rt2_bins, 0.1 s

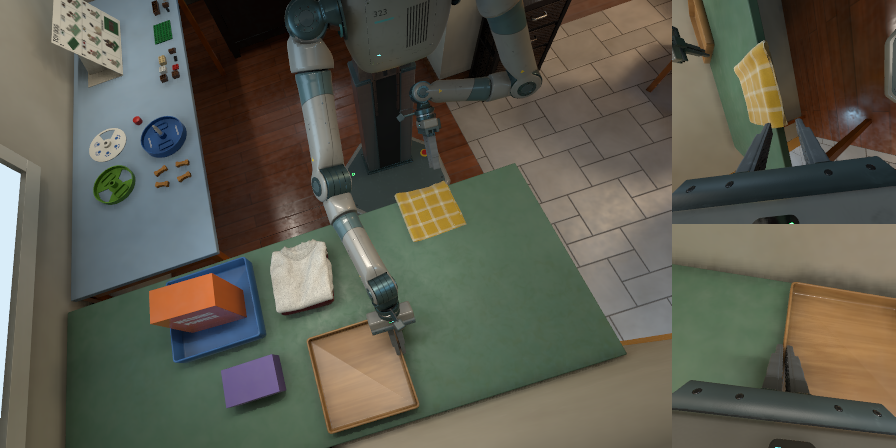R 877 -246 33, 57 1 -82, 3 -100 0, 6. L 299 70 31, 78 -4 -63, -62 3 -78, 44. Base. Camera 949 -268 1244, -40 -5 -91, 24 96 -16

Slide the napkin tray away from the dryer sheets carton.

0 126 139 128 128 128 128 255 128 128 128 128 128 128 167 128 128 128
